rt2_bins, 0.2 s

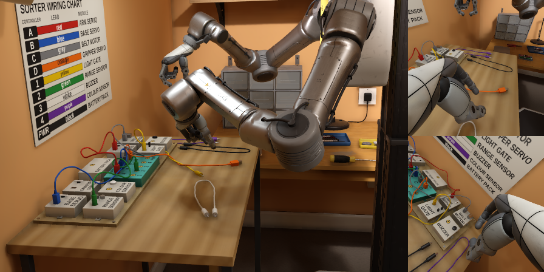R 621 -164 213, 1 4 -100, 93 36 2, 10, tips 17 32 122, 18 70 123, 7 47 80, -11 43 71. L 451 184 116, -46 -32 -83, -58 81 1, 15, tips 15 -29 134, 17 -72 135, 7 -47 80, -11 -43 71. Base. Camera 216 1546 545, 17 -94 -28, -99 -17 -4

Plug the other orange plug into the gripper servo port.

0 120 98 139 156 140 128 231 128 128 128 128 128 128 128 128 128 128 128 128 133 95 117 117 144 124 219 128 128 128 128 128 128 128 128 128 128 128 128 128 128 128
